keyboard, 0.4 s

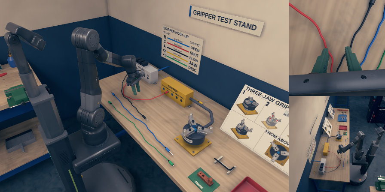R -66 801 1160, 18 98 -10, -50 0 -87, 34. Base. Camera 1764, -1 59 81, 100 2 0

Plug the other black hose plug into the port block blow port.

> d25 f10 s79 e13
